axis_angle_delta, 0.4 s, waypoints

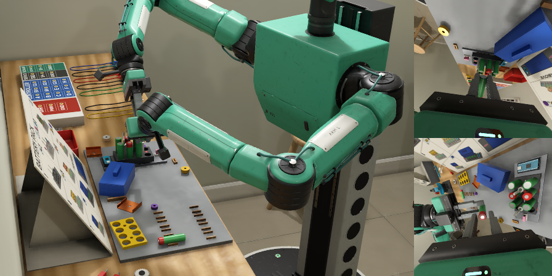R 516 -196 1019, 22 67 -71, -22 -67 -71, 27. L 533 -152 980, -22 -67 -71, 95 -31 0, 17. Camera 1294 1138 1767, -53 -71 -46, -81 59 3

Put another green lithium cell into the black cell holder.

right position: 0.0 0.1 -0.1; rotation: -0.88 0.02 -0.47 0.1; gripper: 0.0
left position: 0.0 0.0 -0.1; rotation: 0.31 0.64 0.70 0.5; gripper: 0.0
